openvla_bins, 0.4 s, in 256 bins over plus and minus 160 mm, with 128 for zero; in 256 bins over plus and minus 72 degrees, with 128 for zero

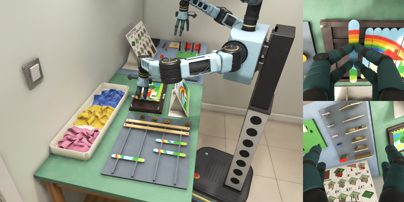R 206 -474 1575, -2 83 56, -48 48 -74, 112, tips 19 -66 131, 19 66 131, -19 66 131, -19 -66 131. L -52 -31 1355, -7 81 58, 16 -57 81, 1, tips 19 9 130, 19 -8 130, -19 -8 129, -19 9 130. Base. Camera 798, 2 -83 -56

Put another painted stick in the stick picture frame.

128 128 128 128 128 128 255 128 128 128 128 128 128 128 128 128 128 128 128 136 137 137 135 125 133 0 128 128 128 128 128 128 128 128 128 128 128 128 128 128 128
